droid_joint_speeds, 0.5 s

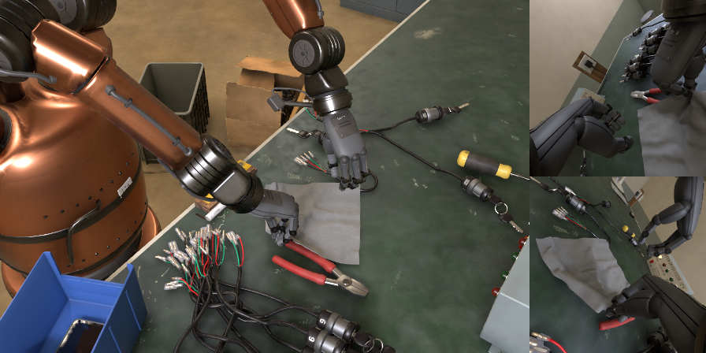R joints -24 64 -8 85 50 9 -79, 556 99 51, 0 0 -100, 66 75 0, 0, tips 11 34 106, 15 44 106, 3 42 106, -11 38 102. L joints 21 45 16 87 -19 17 -29, 609 208 122, 1 0 -100, -89 45 -1, 20, tips 13 -23 104, 18 -56 105, 4 -56 105, -10 -56 102. Torso joints 78. Camera 933 -371 755, -47 55 -69, 79 61 -5

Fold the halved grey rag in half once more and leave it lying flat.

[0.03, 0.02, 0.00, -0.06, -0.08, 0.13, -0.06, 0.99, 0.000, 0.000, 0.000, 0.000, 0.000, 0.000, 0.000, 0.000, 0.000, 0.000, 0.000, 0.000, -0.67, -0.29, -0.94, 0.67, 0.23, -0.64, 0.64, 0.75, 0.000, 0.000, 0.000, 0.000, 0.000, 0.000, 0.000, 0.000, 0.000, 0.000, 0.000, 0.000, 0.000]
